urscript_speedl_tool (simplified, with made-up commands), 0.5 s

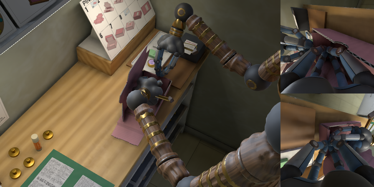R 135 1100 1052, -29 83 -47, -84 -46 -30, 0, tips 0 -8 179, 9 1 179, 2 11 181, -8 3 180. L 102 1149 1014, 28 56 78, 53 58 -61, 0, tips 0 8 179, 10 -1 181, -1 -8 180, -11 1 180. Base. Camera 1983, 3 77 64, 100 -4 0

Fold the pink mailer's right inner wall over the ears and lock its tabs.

right: speedl(in_tool([0.000, 0.000, 0.000, 0.00, 0.00, 0.00]), a=5)
right: rq_move(255)
right: set_thumb([0.000, 0.000, 0.000])
right: set_index([0.000, 0.000, 0.000])
right: set_middle([0.000, 0.000, 0.000])
right: set_ring([0.000, 0.000, 0.000])
left: speedl(in_tool([0.008, -0.006, 0.009, 0.00, 0.00, 0.00]), a=5)
left: rq_move(255)
left: set_thumb([0.000, 0.000, 0.000])
left: set_index([0.000, 0.000, 0.000])
left: set_middle([0.000, 0.000, 0.000])
left: set_ring([0.000, 0.000, 0.000])
set_base([0.000, 0.000, 0.000])
